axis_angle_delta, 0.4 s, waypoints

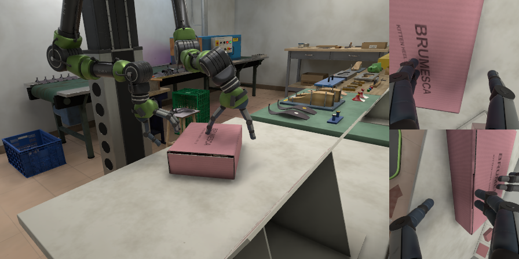R 318 -165 877, 57 23 -79, 73 30 62, 78, tips 0 -48 146, 12 46 146, -12 47 147. L 524 -76 897, -8 -3 -100, 92 37 -9, 126, tips 0 75 146, 12 -74 147, -12 -74 146. Base. Camera 924 -817 1213, -56 76 -34, 81 58 -4

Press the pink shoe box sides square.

right position: -0.1 -0.1 0.3; gripper: 7.8; thumb: 0.0 0.0 0.0; index: 0.0 0.0 0.0; middle: 0.0 0.0 0.0
left position: 0.0 0.1 0.2; thumb: 0.0 0.0 0.0; index: 0.0 0.0 0.0; middle: 0.0 0.0 0.0
base: 0.0 0.0 0.0
